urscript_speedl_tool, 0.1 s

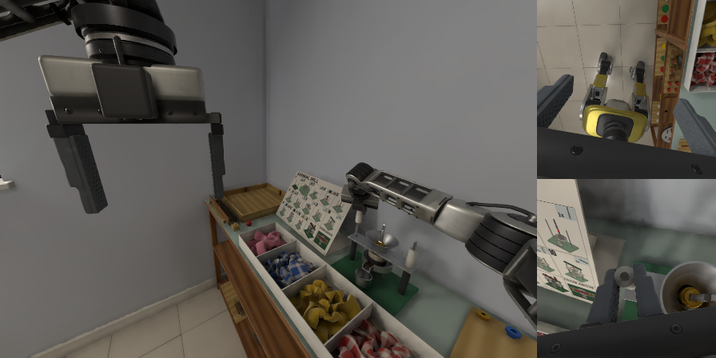R 340 310 599, 36 79 50, 82 0 -57, 17. L -119 74 185, 0 100 0, 96 0 29, 110. Base. Camera 1389, 0 30 95, 100 0 0

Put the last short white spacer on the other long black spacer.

speedl(in_tool([-0.027, 0.003, 0.038, 0.00, 0.00, 0.00]), a=5) # right
rq_move(255) # right
speedl(in_tool([0.000, 0.000, 0.000, 0.00, 0.00, 0.00]), a=5) # left
rq_move(0) # left
set_base([0.000, 0.000, 0.00])
